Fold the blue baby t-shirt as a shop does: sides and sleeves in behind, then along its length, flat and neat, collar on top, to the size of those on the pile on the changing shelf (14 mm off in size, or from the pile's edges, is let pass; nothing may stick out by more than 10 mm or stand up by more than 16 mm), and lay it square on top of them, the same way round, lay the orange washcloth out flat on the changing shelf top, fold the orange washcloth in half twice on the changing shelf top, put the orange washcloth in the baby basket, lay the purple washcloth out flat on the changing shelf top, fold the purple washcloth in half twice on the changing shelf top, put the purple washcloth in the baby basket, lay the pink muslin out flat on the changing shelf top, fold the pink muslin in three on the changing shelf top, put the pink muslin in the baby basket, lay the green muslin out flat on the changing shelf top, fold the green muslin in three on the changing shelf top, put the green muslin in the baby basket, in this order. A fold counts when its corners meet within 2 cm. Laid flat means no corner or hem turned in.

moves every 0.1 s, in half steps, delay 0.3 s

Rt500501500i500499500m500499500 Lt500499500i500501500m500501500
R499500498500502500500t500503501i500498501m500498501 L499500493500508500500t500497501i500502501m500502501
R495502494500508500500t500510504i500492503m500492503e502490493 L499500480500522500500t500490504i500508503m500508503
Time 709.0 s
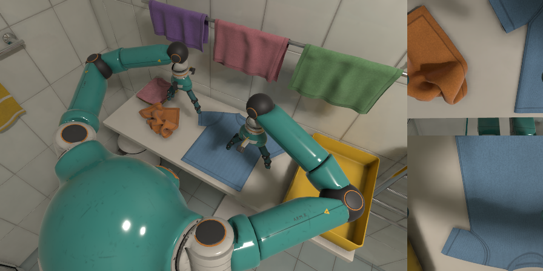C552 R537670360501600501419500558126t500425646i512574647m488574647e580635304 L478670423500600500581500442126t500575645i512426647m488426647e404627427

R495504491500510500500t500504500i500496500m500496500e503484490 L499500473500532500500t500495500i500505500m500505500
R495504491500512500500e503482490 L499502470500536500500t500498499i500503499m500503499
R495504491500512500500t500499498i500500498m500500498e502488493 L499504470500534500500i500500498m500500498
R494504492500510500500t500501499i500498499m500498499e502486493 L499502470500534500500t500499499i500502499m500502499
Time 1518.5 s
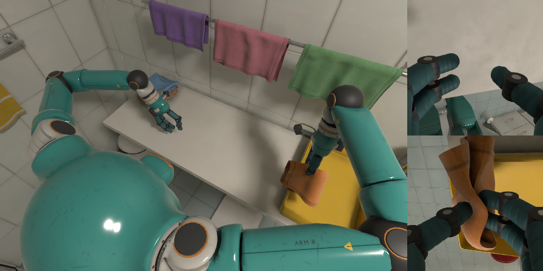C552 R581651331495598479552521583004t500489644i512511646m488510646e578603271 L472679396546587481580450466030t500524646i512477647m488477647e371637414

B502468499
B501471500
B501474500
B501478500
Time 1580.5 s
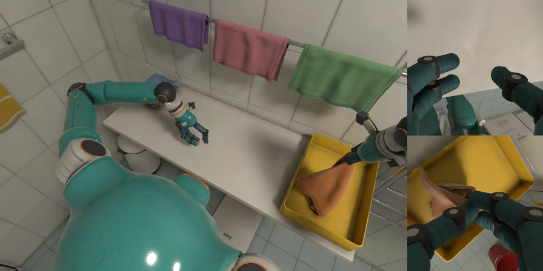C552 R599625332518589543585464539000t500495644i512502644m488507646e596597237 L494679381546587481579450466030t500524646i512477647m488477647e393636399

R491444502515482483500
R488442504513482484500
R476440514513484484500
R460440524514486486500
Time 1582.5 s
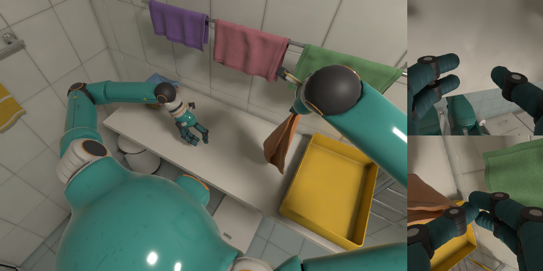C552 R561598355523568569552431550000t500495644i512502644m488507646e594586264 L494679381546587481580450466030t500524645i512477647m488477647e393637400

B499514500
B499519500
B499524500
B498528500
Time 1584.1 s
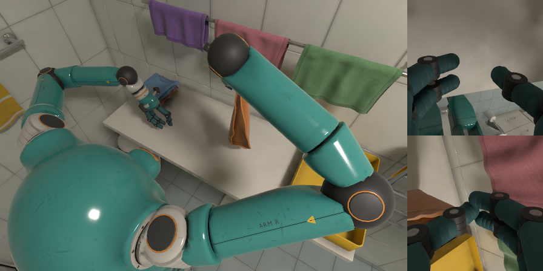C552 R522598379523568569552431551000t500495644i512502644m488507646e556586288 L456679405546587481580450466030t500524646i512477647m488477647e354637423

B499514500
B500509500
hold
hold
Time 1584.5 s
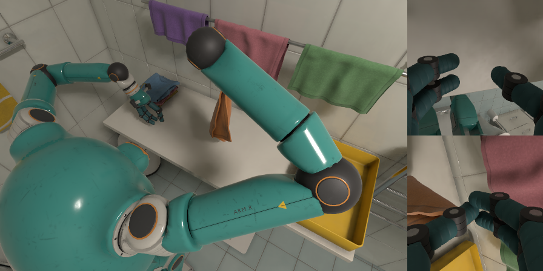C552 R515598384523568569552431551000t500495644i512502644m488507646e548586293 L448679410546587481580450466030t500524646i512477647m488477647e347637428

hold
hold
hold
hold
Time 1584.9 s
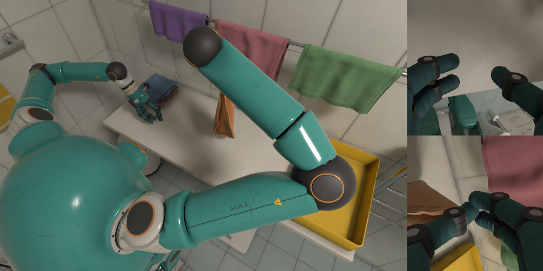C552 R515598384523568569552431551000t500495644i512502644m488507646e547586293 L448679410546587481580450466030t500524646i512477647m488477647e346637429

hold
hold
hold
hold
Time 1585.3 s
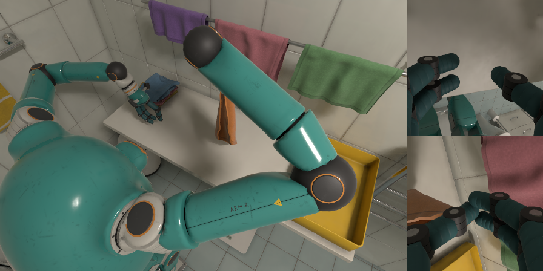C552 R514598384523568569552431551000t500495644i512502644m488507646e547586293 L448679410546587481580450466030t500524645i512477647m488477647e347637428

hold
hold
L520478499496502488500t500501500i500499500m500499500
L541454500490504477500t500502500i500498500m500498500
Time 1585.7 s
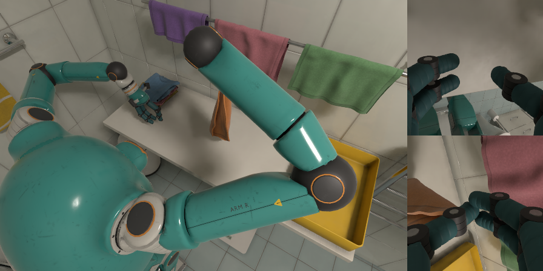C552 R514598384523568569552431551000t500495644i512502644m488507646e547586293 L448679410546587481580450466030t500524645i512477647m488477647e347637428

L550444501488506472500
L550444501488506472500t500502500i500498500m500497500
L548446500489506473500m500498500
L548446500490504472500t500502500i500498500m500498500
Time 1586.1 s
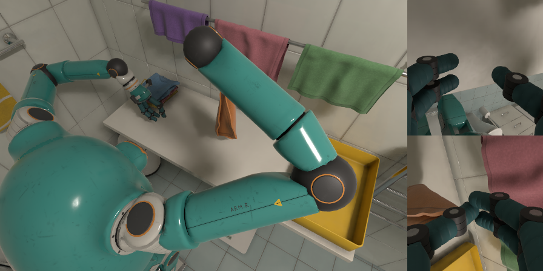C552 R514598384523568569552431551000t500495644i512502644m488507646e547586293 L455671410556578474571438467033t500526646i512476647m488476647e348638429

L548446500489504470500
L548446500488506472500t500502500i500498500m500498500
L550446501488506472500
L547450501489504473500
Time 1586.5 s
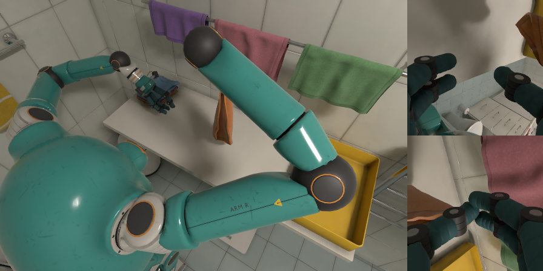C552 R514598384523568569552431551000t500495644i512502644m488507646e547586293 L466659410570563466555422470037t500528646i512474647m488474647e352642430

L528470500495502484500
L510490500498500494500
hold
hold
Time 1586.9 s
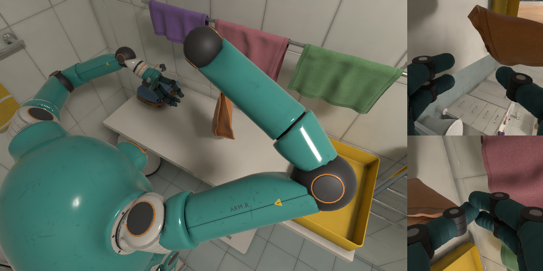C552 R515598384523568569552431551000t500495644i512502644m488507646e547586293 L475648410578547459540412475040t500529646i512472647m488472647e359647430

hold
hold
hold
hold
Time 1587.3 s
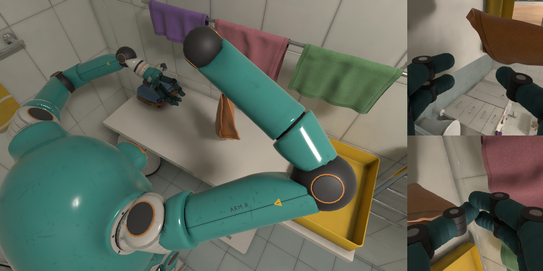C552 R514598384523568569552431551000t500495644i512502644m488507646e547586293 L475648410578547459540412475040t500529646i512472647m488472647e359647430

hold
hold
hold
hold
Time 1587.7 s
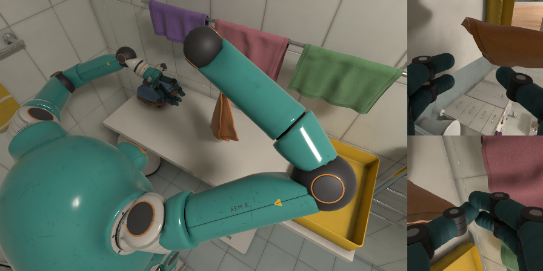C552 R514598384523568569552431551000t500495644i512502644m488507646e547586293 L475648410578547459540412475040t500529646i512472647m488472647e359647430

hold
hold
hold
hold
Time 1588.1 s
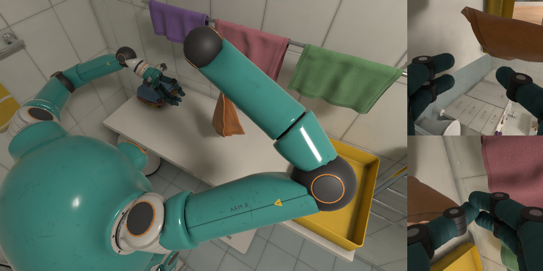C552 R514598384523568569552431551000t500495644i512502644m488507646e547586293 L475648410578547459540412475040t500529646i512472647m488472647e359647430

hold
hold
hold
hold
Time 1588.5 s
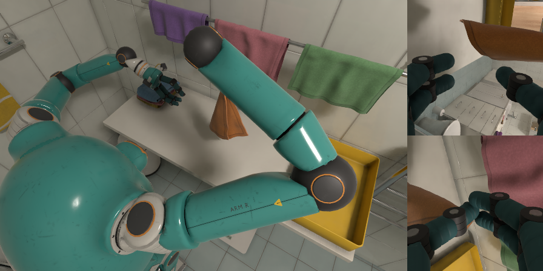C552 R514598384523568569552431551000t500495644i512502644m488507646e547586293 L475648410578547459540412475040t500529646i512472647m488472647e359647430

hold
hold
hold
hold
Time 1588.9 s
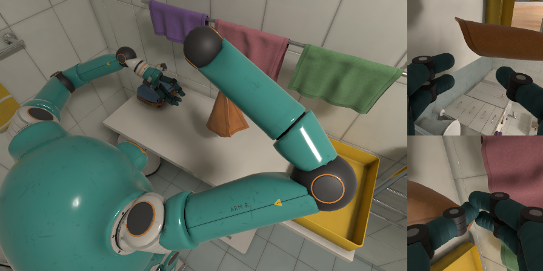C552 R514598384523568569552431551000t500495644i512502644m488507646e547586293 L475648410578547459540412475040t500529646i512472647m488472647e359647430

hold
hold
hold
hold
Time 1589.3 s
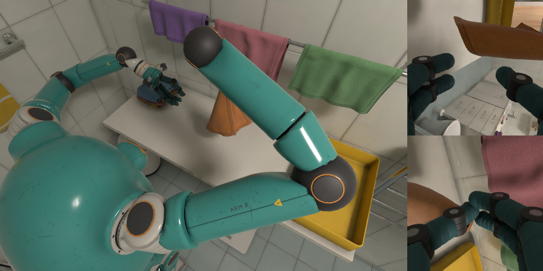C552 R514598384523568569552431551000t500495644i512502644m488507646e547586293 L475648410578547459540412475040t500529646i512472647m488472647e359647430

hold
hold
hold
hold
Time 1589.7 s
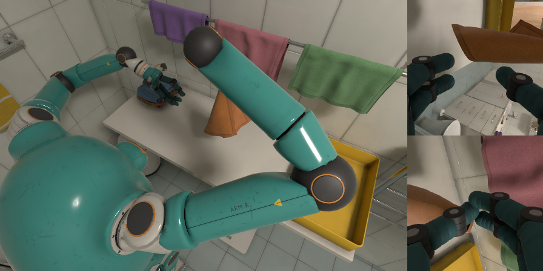C552 R514598384523568569552431551000t500495644i512502644m488507646e547586293 L475648410578547459540412475040t500529646i512472647m488472647e359647430

hold
hold
hold
hold
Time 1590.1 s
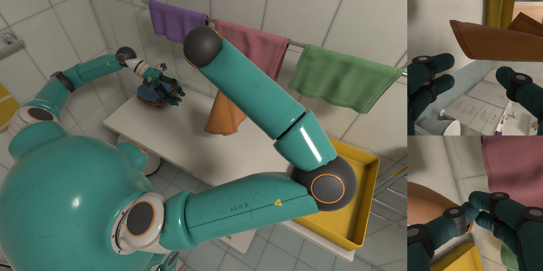C552 R514598384523568569552431551000t500495644i512502644m488507646e547586293 L475648410578547459540412475040t500529646i512472647m488472647e359647430

hold
hold
hold
hold
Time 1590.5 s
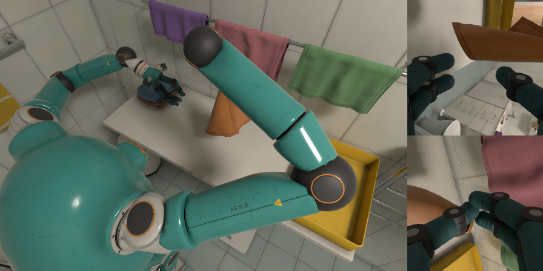C552 R514598384523568569552431551000t500495644i512502644m488507646e547586293 L475648410578547459540412475040t500529646i512472647m488472647e359647430

hold
hold
hold
hold
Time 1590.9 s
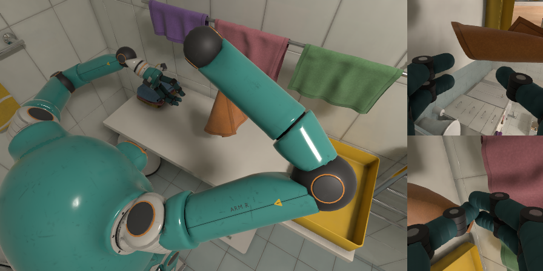C552 R514598384523568569552431551000t500495644i512502644m488507646e547586293 L475648410578547459540412475040t500529646i512472647m488472647e359647430

hold
hold
hold
hold
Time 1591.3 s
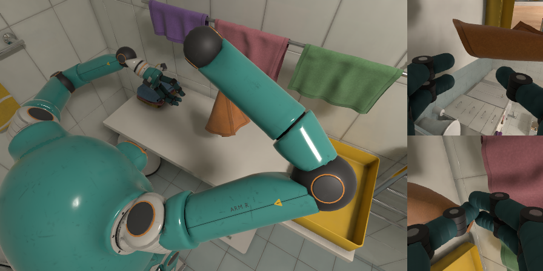C552 R514598384523568569552431551000t500495644i512502644m488507646e547586293 L475648410578547459540412475040t500529646i512472647m488472647e359647430

hold
hold
hold
hold
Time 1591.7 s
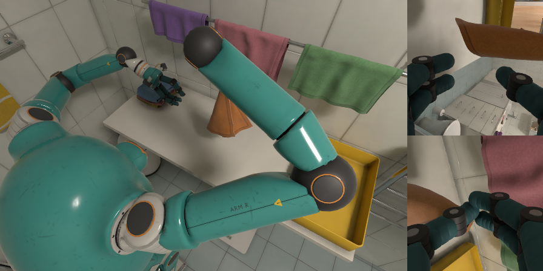C552 R514598384523568569552431551000t500495644i512502644m488507646e547586293 L475648410578547459540412475040t500529646i512472647m488472647e359647430

hold
hold
hold
hold
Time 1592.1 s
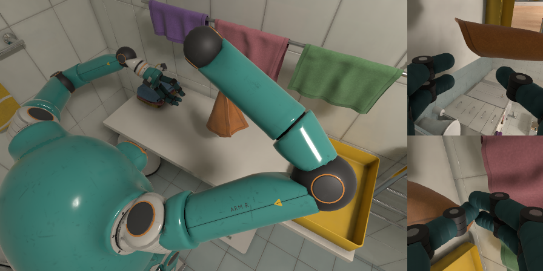C552 R514598384523568569552431551000t500495644i512502644m488507646e547586293 L475648410578547459540412475040t500529646i512472647m488472647e359647430

hold
hold
hold
hold
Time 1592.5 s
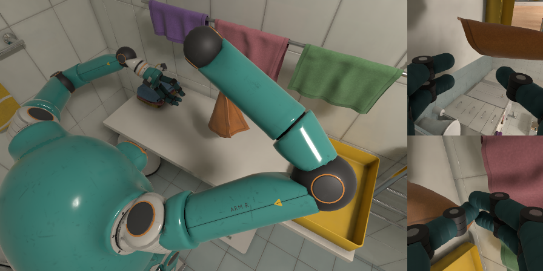C552 R514598384523568569552431551000t500495644i512502644m488507646e547586293 L475648410578547459540412475040t500529646i512472647m488472647e359647430

hold
hold
hold
hold
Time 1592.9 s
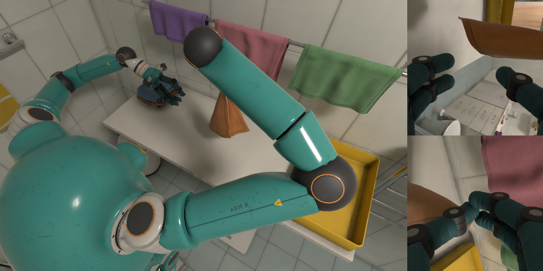C552 R514598384523568569552431551000t500495644i512502644m488507646e547586293 L475648410578547459540412475040t500529646i512472647m488472647e359647430

hold
hold
R491510469495498504500 L476502509508502504500t500499500m500501500
R480518439489496506500 L452504517516504508500i500501500
R475522427488496507500 L442504518517506509500
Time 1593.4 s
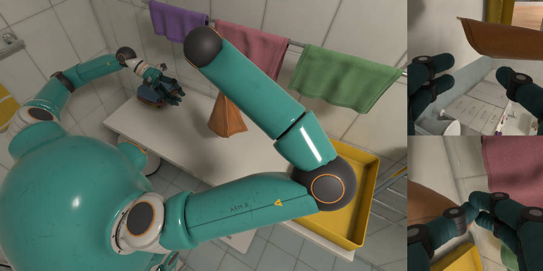C552 R514598384523568569552431551000t500495644i512502644m488507646e547586293 L475648410578547459540412475040t500529646i512472647m488472647e359647430

R478522433486496508500 L444508516517506509500t500499500m500501500
R482524445486496508500 L448508518517506509500t500499500i500501500m500501500
R484522454485496507500 L449508520519506511500
R489522467486496508500 L451508516519504511500t500496499i500504499m500504499
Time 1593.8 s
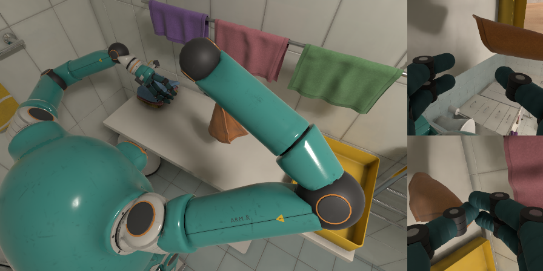C552 R510603371518575564554438557000t500495644i512502644m488507646e548586284 L464650414574556463544418463038t500528646i512473647m488473647e350643429

R492520481488496507500 L453508515520506509500t500498500i500502500m500502500
R498520491489498506500m500491496 L454510516520510509500t500496499i500503499m500503499
R499520498492498503500t500508496i500495498 L455508518523514510500t500501500i500500501m500501500
R500520503495498504500 L457510516526516510500t500497499i500503499m500503499
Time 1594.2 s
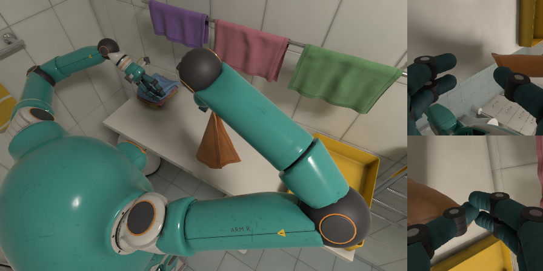C552 R507607364512581558555446563000t500496643i512503644m488504645e548587281 L454651417570564468547426452034t500526645i512475647m488475647e344638427

R499518506497500502500e500500500 L457512514526518510500t500501500i500500501m500499500
R499518506497500502500 L459512512524516511500t500497499i500503499m500502499
R498518507496498501500 L462510513524516511500t500499501i500501500m500501501
R499522508494498502500 L467510511526516510500t500498500i500503499m500502500
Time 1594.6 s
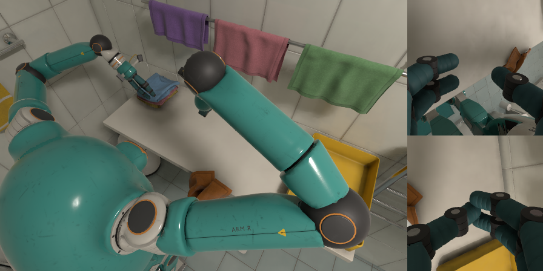C552 R507612363509584554556451567000t500497643i512503645m488503645e549589281 L444654421561575475545441433030t500524645i512477646m488477646e337632424

R499522511 L473508508525516508500t500493499i500506499m500506499
R497526518497500502500 L476510509522518508500t500501500i500499500m500500501
R495530522495498504500 L479510506521518507500t500502501i500498501m500499501
R492532532495498504500 L482510507519518505500
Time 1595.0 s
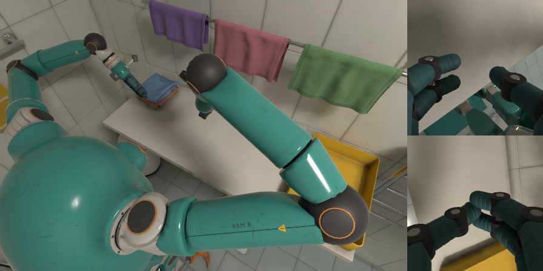C552 R506616365507586551556454569000t500497643i512503645m488503645e549589283 L436657424553583483540458418024t500521645i512480646m488479646e334628422

R491534540495498504500 L484508505519520505500m500499500
R489536544495498504500 L487506503518520506500
R489536544495500504500 L491504502518516506500
R489540544497500502500 L496502501511510504500
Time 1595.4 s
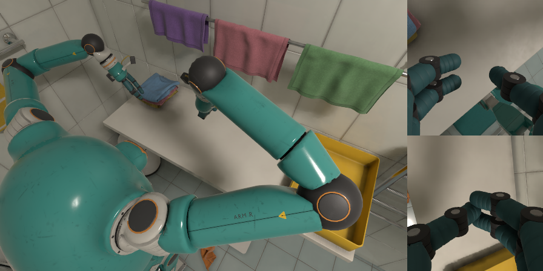C552 R505622370505587549557457571000t500497643i512503645m488503645e550591288 L432659425548587488531471409027t500523645i512478647m488479647e332626422

R489542544
R489542544498500501500e496512544
R488544546
R489546547498498501500
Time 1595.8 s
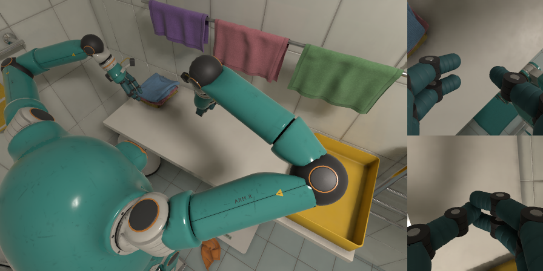C552 R503632381503589546557461572000t500497643i512503645m488503645e550595301 L431659426544589493522481404028t500523646i512478647m488478647e332626422

R489544544 L500496500502500499500
R489546544498500501500
R489544544498500501500
R489542544
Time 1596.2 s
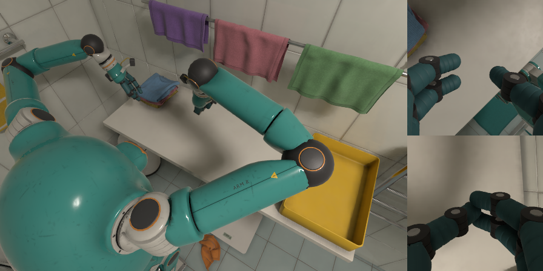C552 R500642391501590544557463574000t500497643i512503645m488503645e549599311 L431659426544589493522481404028t500523646i512478647m488478647e332625422

R490542542
R490542542
R490542542
R490540539
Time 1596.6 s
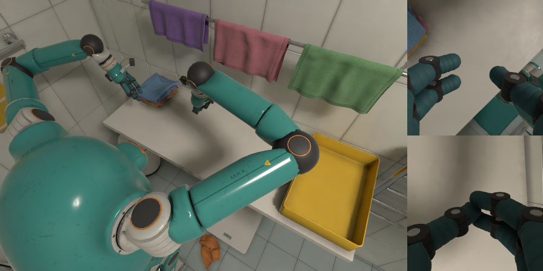C552 R498651401501590543557464574000t500497643i512503645m488503645e547605320 L431659426545589493522481404028t500523646i512478647m488478647e332625422

R490538539
R491540540
R490540539
R490538539
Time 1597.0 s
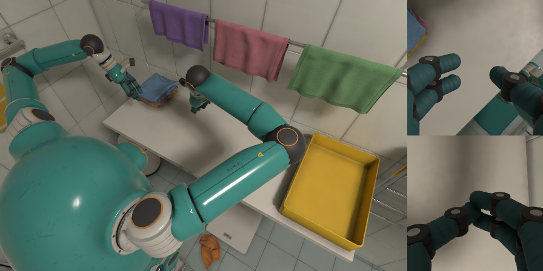C552 R496659408501590543557464574000t500497643i512503645m488503645e545609326 L431659426545589493522481404028t500523646i512478647m488478647e332625422

R490540539
R490542539
R491540540
R491540540
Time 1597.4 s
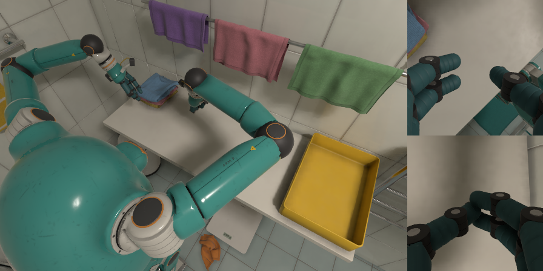C552 R494667417501590543557464574000t500497643i512503645m488503645e541614333 L431659426545589493522481404028t500523646i512478647m488478647e332625422

R490540539
R490540539
R490540539
R490540539
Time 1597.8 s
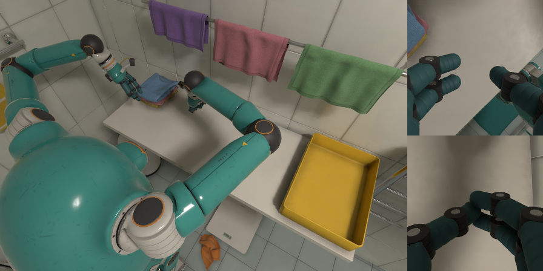C552 R493676426501590543557464574000t500497643i512503645m488503645e537619340 L431659426545589493522481404028t500523646i512478647m488478647e332625422

R490540539
R490540539500500503500
R492540537497500502500
R491540540497500502500
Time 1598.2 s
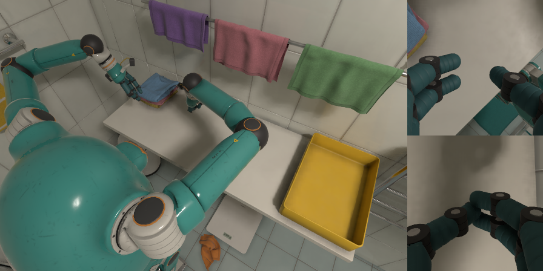C552 R490686435501590543557464574000t500497643i512503645m488503645e529626348 L431659426545589493522481404028t500523646i512478647m488478647e332625422

R492536537
R495522522498500501500
hold
hold
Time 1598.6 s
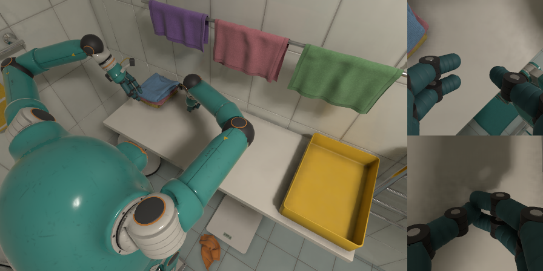C552 R488694444499591541557466575000t500497643i512503645m488503645e521632353 L431659426545589493522481404028t500523646i512478647m488478647e332625422

hold
R511480476 L493500501501504504500
R520460451497498500500t500503498i500498499m500497499 L484498500503506508500
R524448440494498499500t500495501i500505501m500504501 L482494499505506506500
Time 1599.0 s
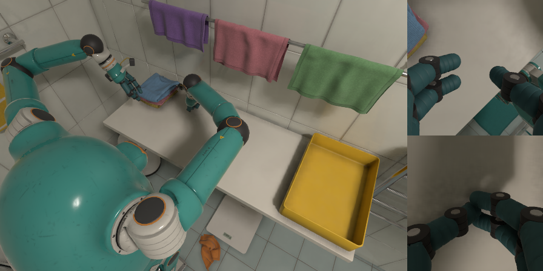C552 R488695444499591541557467575000t500497643i512503645m488503645e520632354 L431659426545589493522481404028t500523646i512478647m488478647e332625422

R522450441493498501500t500491502i500507502m500507502 L480494498505506506500
R522450441t500488502i500511502m500511501 L479496499505506509500
R522450441493498501500t500493502i500506502m500506501 L479498499505506509500
R524452440t500492500i500508500m500508500 L480498498503506508500
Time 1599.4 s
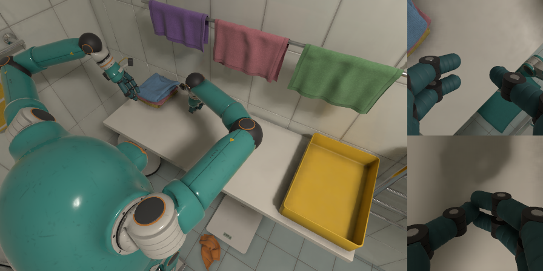C552 R493686433499592538556469577000t500493644i512507645m488506646e530626347 L427658426540591494518485403028t500523646i512478647m488478647e331623421

R525454439493500501500t500496500i500504500m500505500 L479498499503506508500
R534466430491504502500t500494500i500507500m500507500 L480500498505506509500
R544478421491510502500i500504500m500504500e543474435 L479500496503508508500
R551486413491512502500t500495500i500505500m500505500e542476428 L479500496503508508500
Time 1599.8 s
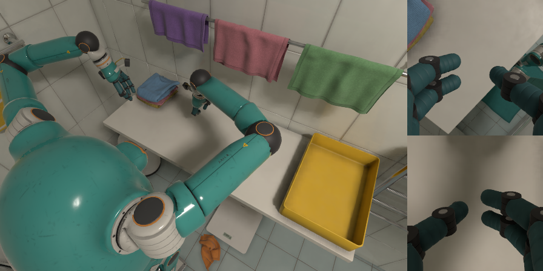C552 R497675420498594535556472578016t500482645i512516646m488516646e539619337 L422658425534594495515489402028t500523646i512478647m488478647e330620420

R551486410490512503500i500504500m500504500 L479500496503506508500
R551488410490512503500t500496500i500505500m500505500 L479500496503506508500
R549488414491512502500t500496500i500504500m500504500 L479500496502508506500
R549488414490512500500t500496500i500504500m500504500 L478500495502508506500
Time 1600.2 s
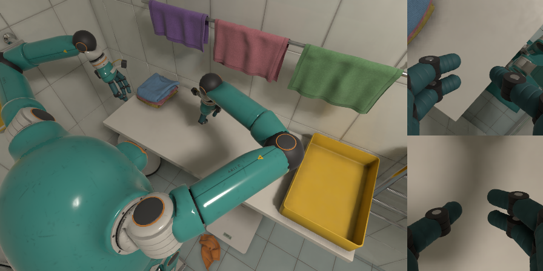C552 R506672404499595530562477575026t500478645i512520647m488521646e546615326 L418658425529595496510493401028t500523646i512478647m488478647e328618418

R551488413488512502500t500496500i500504500m500504500 L478502495502506509500
R551486413490512503500t500497500i500504500m500504500 L477502493502506509500
R551488413490510503500t500496500i500504500m500504500 L478502492503508508500
R551486413491510502500i500504500m500503500e503474408 L478502492503508508500
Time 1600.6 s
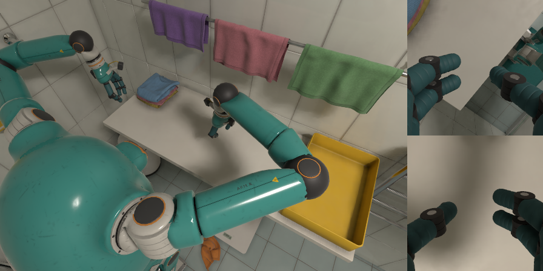C552 R517669384500597524569482571035t500473645i512525647m488526647e553612308 L413658424525597497506495400028t500523646i512478647m488478647e326615416

R551488413491512502500t500496500i500504500m500504500 L477502493503508508500
R551486413491512502500t500497500i500503500 L477502493502506506500
R548488419491512502500i500502500 L478504492502506506500
R529492449493508501500 L486502496
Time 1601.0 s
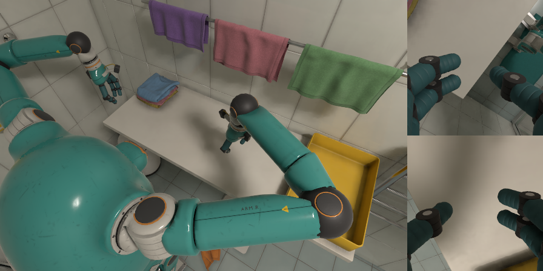C552 R529666363500599517576489565045t500468646i512531647m488530647e555606283 L408659422518598498500498400028t500523646i512478647m488478647e323610412

R511498481t500499500m500501500
hold
hold
hold
